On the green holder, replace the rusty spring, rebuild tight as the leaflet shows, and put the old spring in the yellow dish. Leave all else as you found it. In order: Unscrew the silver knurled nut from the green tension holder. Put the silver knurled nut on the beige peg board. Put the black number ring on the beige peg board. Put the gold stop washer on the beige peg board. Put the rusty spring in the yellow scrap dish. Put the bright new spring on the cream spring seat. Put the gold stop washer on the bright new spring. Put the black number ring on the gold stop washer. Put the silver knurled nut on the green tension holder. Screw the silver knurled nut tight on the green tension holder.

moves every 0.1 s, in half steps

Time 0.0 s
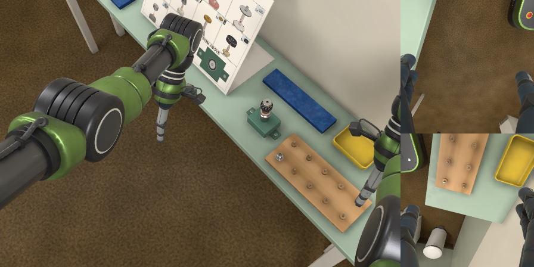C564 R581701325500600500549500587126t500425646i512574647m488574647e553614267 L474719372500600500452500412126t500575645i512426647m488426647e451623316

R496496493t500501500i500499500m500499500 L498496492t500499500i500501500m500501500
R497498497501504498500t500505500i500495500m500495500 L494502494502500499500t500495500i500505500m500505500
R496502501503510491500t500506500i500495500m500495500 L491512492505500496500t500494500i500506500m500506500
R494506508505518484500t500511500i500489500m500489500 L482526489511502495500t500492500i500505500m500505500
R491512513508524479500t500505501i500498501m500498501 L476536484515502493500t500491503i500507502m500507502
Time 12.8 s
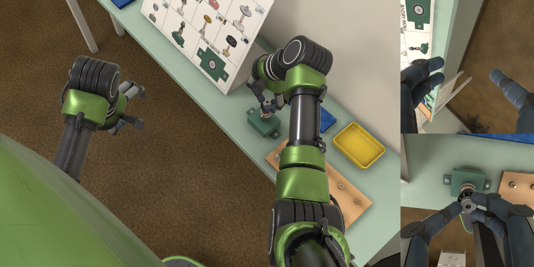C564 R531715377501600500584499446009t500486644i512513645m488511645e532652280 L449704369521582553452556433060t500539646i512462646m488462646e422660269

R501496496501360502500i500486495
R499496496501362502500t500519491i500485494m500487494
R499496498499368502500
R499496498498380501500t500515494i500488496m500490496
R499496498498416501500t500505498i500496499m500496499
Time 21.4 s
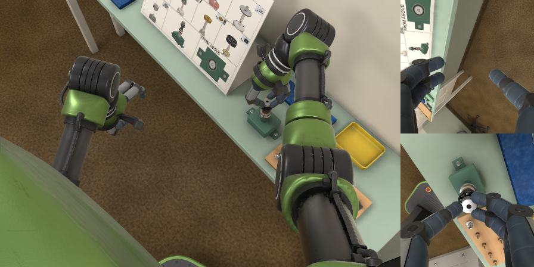C564 R531715377500600501592499539010t500486644i512514646m488512646e535641298 L449704369521582553452556433060t500539646i512462646m488462646e422660269

R499496498498462501500t500499500i500501500m500501500
R499498498498524499500t500498500i500502500m500502500
R499498498499578498500t500497500i500503500m500503500
R499500498499614498500t500496500i500504500m500504500
R499500498502632499500t500494500i500506500m500507500
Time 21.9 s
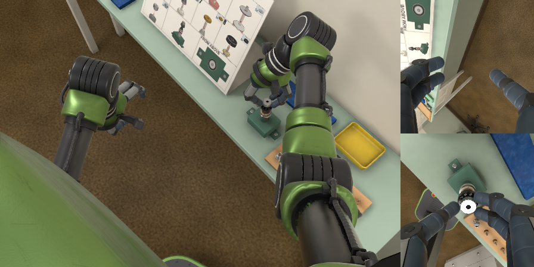C564 R531715377501600499600499505019t500481645i512518646m488516646e534643295 L449704369521582553452556433060t500539646i512462646m488462646e422660269

R499500498502638501500t500496500
R502500499502640501500m500504501
R500500500502640501500t500499501
R500500500502638499500t500503501i500496500m500497501
R500500500504634499500t500509500m500495500
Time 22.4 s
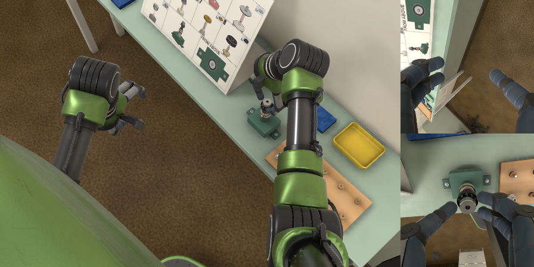C564 R532715377500600498555498417024t500479646i512520646m488520647e531653279 L449704369521582553452556433060t500539646i512462646m488462646e422660269

R500498500504620499500t500505500i500495500m500495500
R500498500504582499500t500505500i500495500m500494500
R500498500504534499500t500499500i500495500m500495500
R501498498501472498500t500502500i500499500m500499500
R501498498499420498500t500508497i500496498m500496498
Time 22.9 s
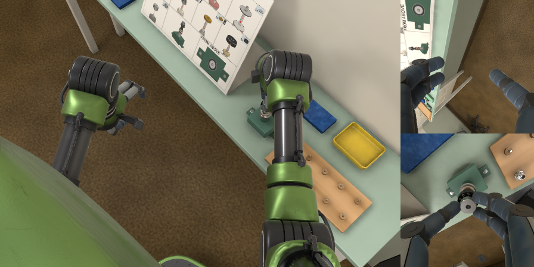C564 R532715377500600499525499403014t500483646i512515647m488514647e528656274 L449704369521582553452556433060t500539646i512462646m488462646e422660269

R501498498500386500500t500514494i500491496m500491496
R499498498501370502500t500515493i500491496m500491496
R499498496501362502500t500515493i500491497m500490496
R499496496501360502500i500491497
R501496496501360502500
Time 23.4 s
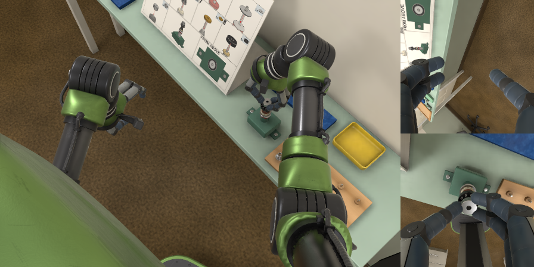C564 R531715377502600500594498465010t500486644i512513645m488513646e533650284 L449704369521582553452556433060t500539646i512462646m488462646e422660269

R501496496499362502500
R501496496499366502500
R501496496497380503500t500511496i500493498m500492497
R501496496497416503500t500504499i500498499m500497499
R501496496498462501500t500499500i500501500m500501500
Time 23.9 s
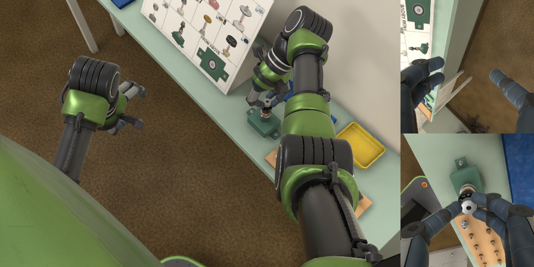C564 R531715377500600500589500546011t500485645i512514646m488513646e535638301 L449704369521582553452556433060t500539646i512462646m488462646e422660269

R501496496500524500500t500498500i500502500m500502500
R499498498499576498500t500497500i500503500m500503500
R499498498500614500500t500496500i500504500m500504500
R499498498500630500500t500495500i500505500m500506500
R499498498502638501500t500496500i500505500
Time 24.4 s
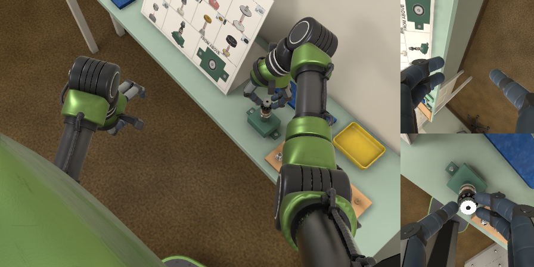C564 R531715377501600499599499484023t500479645i512519646m488519646e534646292 L449704369521582553452556433060t500539646i512462646m488462646e422660269

R499498498502640501500i500503501
R499498498502640501500i500502501
R499498498502638499500t500503501i500498501m500497501
R500498500504632499500t500504500i500496500m500496500
R500498500504620499500t500504500i500495500m500496500
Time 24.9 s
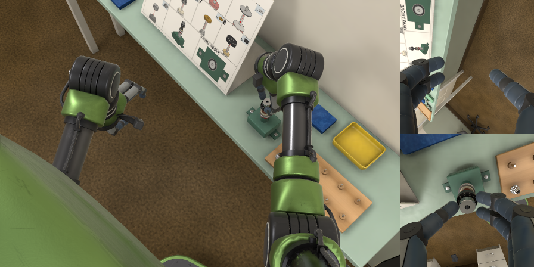C564 R532715377500600498538499408021t500480645i512519647m488518647e530655276 L449704369521582553452556433060t500539646i512462646m488462646e422660269

R501498502504582499500t500505500i500495500m500495500
R500498500504542499500t500505500i500495500m500495500
Rt500501500i500499500m500499500
Rt500505498i500496499m500497499
Rt500511495i500491496m500492496
Rt500516493i500487495m500488495
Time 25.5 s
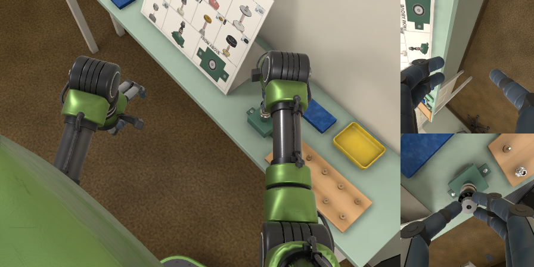C564 R532715377500600500512500401012t500485645i512514646m488514646e528656273 L449704369521582553452556433060t500539646i512462646m488462646e422660269

R499498496500478500500
R499498496498438499500m500489496
R499498496498400501500
R499498496500376500500
R499496496501366502500
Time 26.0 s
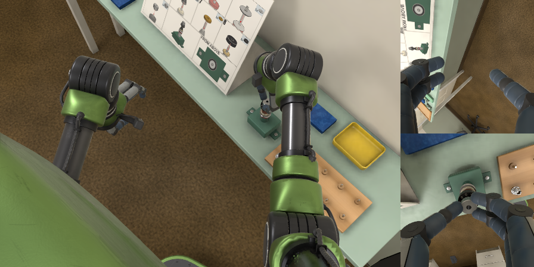C564 R531715377501600499556498417010t500486644i512513646m488513645e530654277 L449704369521582553452556433060t500539646i512462646m488462646e422660269

R499496496501360502500
R499498496499360502500
R499498496499360502500
R501496496499364502500
R501496496499370502500
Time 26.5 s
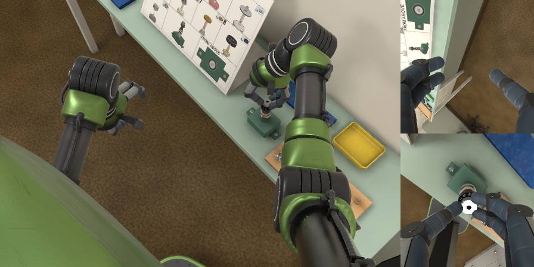C564 R531715377502600500600498504010t500486644i512513646m488513645e534645293 L449704369521582553452556433060t500539646i512462646m488462646e422660269

R501496496499396502500t500507497i500494498m500495498
R499496496497434503500t500501500i500500501m500499500
R499496498498492501500t500499500i500501500m500501500
R499498498498552501500t500497500i500502500m500502500
R499498498500598500500t500496500i500503500m500504500
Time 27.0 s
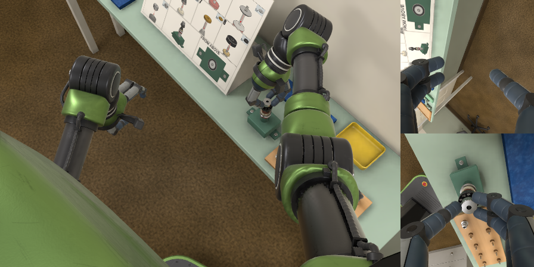C564 R531715377501600500592500538014t500484645i512515646m488515646e535639300 L449704369521582553452556433060t500539646i512462646m488462646e422660269

R499500498500624500500t500494500i500506500m500505500
R499500498502636499500t500495500i500506500m500505500
R499500498502640499500
R499498498502640499500t500498501
R500498500502640499500
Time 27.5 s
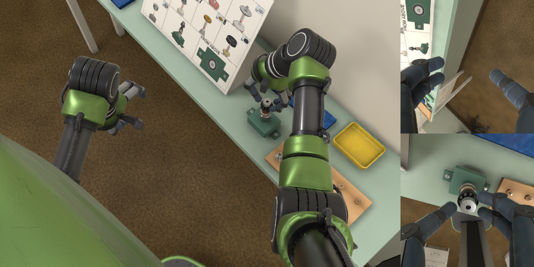C564 R531715377501600498584498445027t500477645i512521647m488521646e532651283 L449704369521582553452556433060t500539646i512462646m488462646e422660269

R500498500504636499500t500507500i500495500m500496500
R502500499504630499500t500505500
R500498500506600498500t500505500i500495500
R500498500504558499500t500505500i500495500m500496500
R500498500502502499500i500495500m500496501
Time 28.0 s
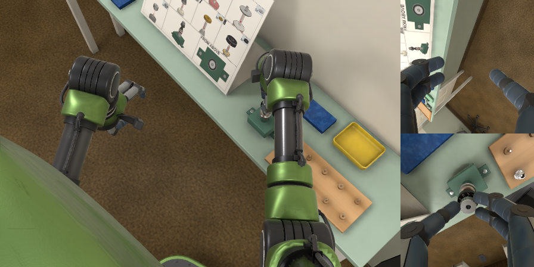C564 R532715377500600499516499401016t500483646i512516647m488517646e528656274 L449704369521582553452556433060t500539646i512462646m488462646e422660269

R501500498500444500500t500501500
R501500496500402500500t500503499i500497499m500499500
R499500496500376500500t500510496i500493497m500495497
R497500497501366502500t500515493i500490496m500492496
R497498497501362502500t500514494i500491496m500493497
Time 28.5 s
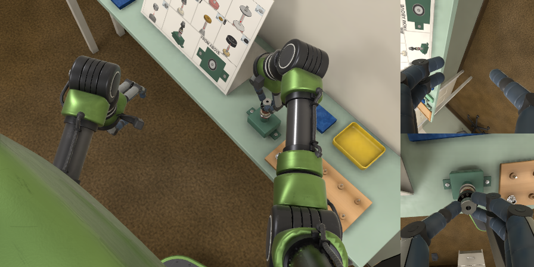C564 R531715377501600499572498430011t500485645i512514646m488513646e531653280 L449704369521582553452556433060t500539646i512462646m488462646e422660269

R499498496501360502500t500515494i500490496m500492497
R501496496499360502500t500516493i500488495m500490496
R501496496499364502500
R501496496499372502500i500488495
R501496496498398501500t500508497i500494498m500495498
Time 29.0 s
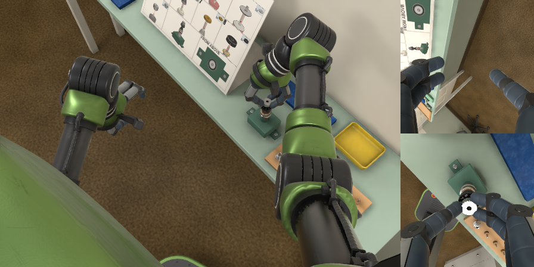C564 R531715377501600501597499524010t500486644i512513646m488513646e535642297 L449704369521582553452556433060t500539646i512462646m488462646e422660269

R501496496498436501500t500499500i500500501m500500501
R501496498498494501500t500498500i500502500m500501500
R502496499499554498500t500497500i500503500m500502500
R502498499499600498500t500497500i500504500m500504500
R499498498500624500500t500495500i500506500m500506500
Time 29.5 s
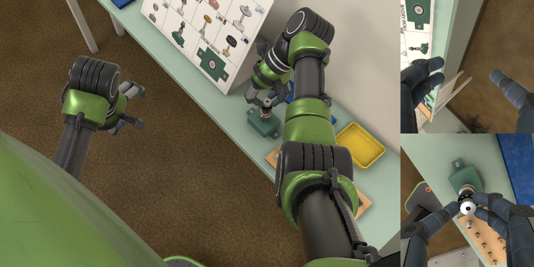C564 R531715377501600500597499523017t500482645i512517647m488516646e535641297 L449704369521582553452556433060t500539646i512462646m488462646e422660269

R499498498501634502500t500494500i500505500
R499500498502638501500t500496500
R501500498502640499500i500502500m500502500
R499500498502640499500
R500498500504636499500t500507500i500495500m500496500
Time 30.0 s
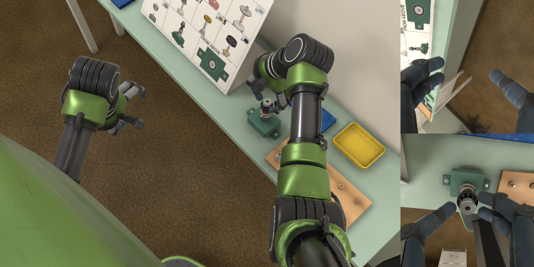C564 R532715377500600498571498429027t500477645i512522647m488521646e531653280 L449704369521582553452556433060t500539646i512462646m488462646e422660269

R500498500504630499500t500510500i500495500
R500496500504602499500t500504500i500495500
R501496502504562499500t500499500i500495500m500496500
R500498500t500498500i500495500m500496500
Rm500496500
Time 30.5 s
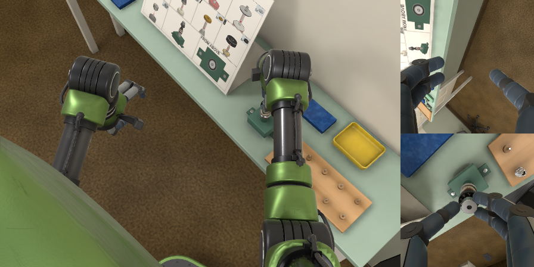C564 R532715377500600500512500401017t500482645i512516647m488516646e528656274 L449704369521582553452556433060t500539646i512462646m488462646e422660269

Rt500503499i500497498m500499499
Rt500510497i500493497m500494498
Rt500516494i500488495m500490496
R499498498500492500500t500514494i500487495m500489496
R499498496500458500500t500514494i500486495m500488496
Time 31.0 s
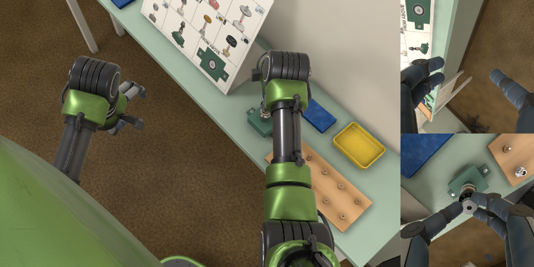C564 R532715377500600500513500401010t500486644i512514646m488514646e528656274 L449704369521582553452556433060t500539646i512462646m488462646e422660269

R499498496500418500500
R497498497500386500500
R497498497500370500500
R497498497501362502500
R499498496501360502500
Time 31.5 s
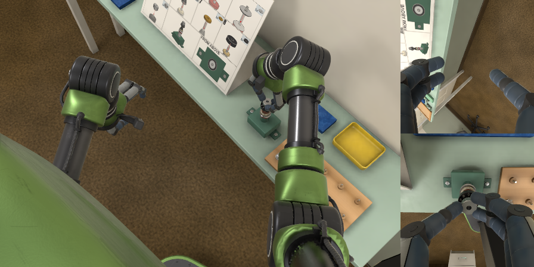C564 R531715377502600499578498438010t500486644i512513646m488513646e532652281 L449704369521582553452556433060t500539646i512462646m488462646e422660269

R499498496499360502500
R499498496499362502500
R499498496499368502500
R499498496499380502500t500510496i500491497m500492497
R499498496499416502500t500503499i500497499m500497499
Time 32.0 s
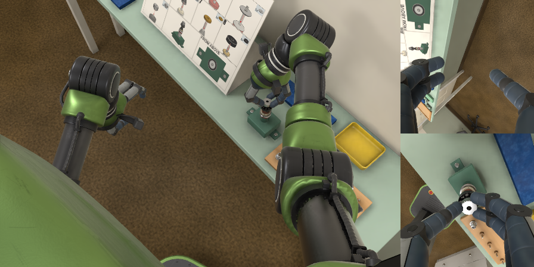C564 R531715377501600500595499532010t500486644i512513646m488513646e535640299 L449704369521582553452556433060t500539646i512462646m488462646e422660269

R499498498498462501500t500499500i500501500m500501500
R499498498499526498500t500498500i500502500m500502500
R500500500501578498500t500497500i500503500m500503500
R500500500501616498500t500496500i500504500m500504500
R502500499502632499500t500494501i500507500m500506500
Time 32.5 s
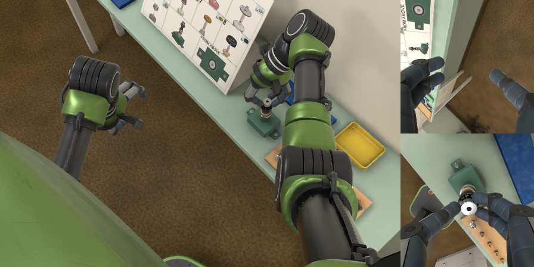C564 R531715377501600500599499514018t500482644i512516647m488517646e534643296 L449704369521582553452556433060t500539646i512462646m488462646e422660269

R501498498502638501500
R501498498502640501500m500503500
R501498498502640501500
R500498500502638499500t500503500i500496500m500496500
R500498500504634499500t500504500i500495500m500491500
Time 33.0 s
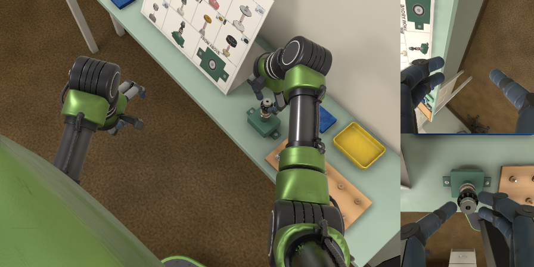C564 R532715377500600498563498423026t500478645i512521647m488521646e531653279 L449704369521582553452556433060t500539646i512462646m488462646e422660269

R501498502504620499500t500504500i500495500m500496500
R501498502506582498500t500504500i500495500m500495500
R500498500503534497500t500504500i500495500m500496500
R499498498501472498500t500502500i500499500m500499500
R499500498499420498500t500504499i500496499m500497499
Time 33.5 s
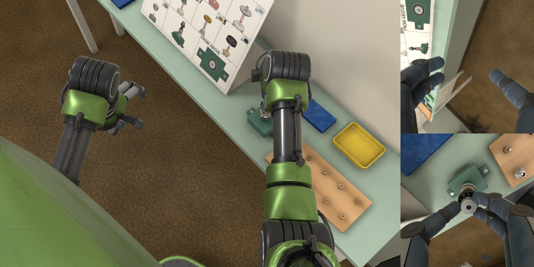C564 R532715377500600499519499402014t500484645i512515647m488514647e528656274 L449704369521582553452556433060t500539646i512462646m488462646e422660269

R499500498500386500500t500510496i500492497m500493497
R499498498501370502500t500513494i500489495m500491496
R499498496501362502500t500514493i500489495m500490496
R499496496501360502500m500490496
R499496496499360502500
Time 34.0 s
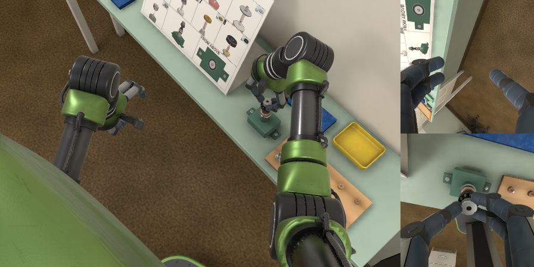C564 R531715377502600500590498456010t500486644i512513646m488513646e533650284 L449704369521582553452556433060t500539646i512462646m488462646e422660269

R499496496499362502500
R499494496499368502500
R499494496499380502500t500510496i500492497m500492497
R499494498497416503500t500503499i500497499m500497499
R499494498498460501500t500499500i500501500m500501500
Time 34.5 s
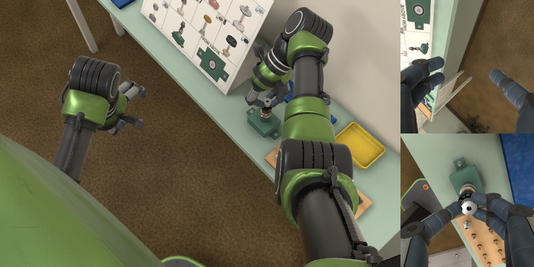C564 R531715377500600500590499543011t500485644i512514646m488513646e534638301 L449704369521582553452556433060t500539646i512462646m488462646e422660269

R500496500498524501500t500498500i500502500m500502500
R500496500499578498500t500497500i500503500m500503500
R500498500499616498500t500496500i500504500m500504500
R499498496500632500500
R499498496502636501500t500499500
